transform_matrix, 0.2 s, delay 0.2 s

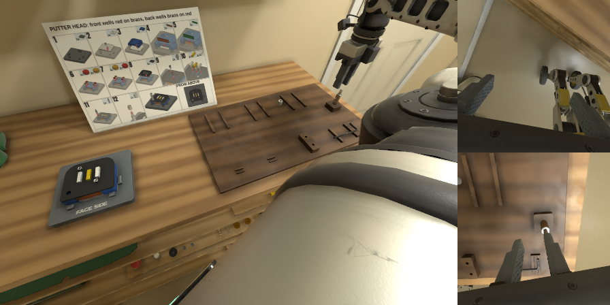R 241 -681 116, 0 1 -100, -21 -98 -1, 30. L 310 342 224, 0 0 -100, -7 -100 0, 110. Base. Head -44 51. Camera 95 -53 431, 46 -43 -78, -69 -72 0
right matrix: 0.978 -0.207 0.000 0.241 -0.207 -0.978 0.007 -0.681 -0.001 -0.007 -1.000 0.116; gripper: 0.030
left matrix: 0.998 -0.069 -0.001 0.310 -0.069 -0.998 0.001 0.342 -0.001 -0.001 -1.000 0.224; gripper: 0.110
base: 0.000 0.000 0.000
head: -0.762 0.890

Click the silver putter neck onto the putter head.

right matrix: 0.981 -0.193 0.002 0.233 -0.193 -0.981 0.000 -0.699 0.002 0.000 -1.000 0.109; gripper: 0.028
left matrix: 0.998 -0.069 -0.001 0.310 -0.069 -0.998 0.002 0.341 -0.002 -0.001 -1.000 0.224
head: -0.759 0.889
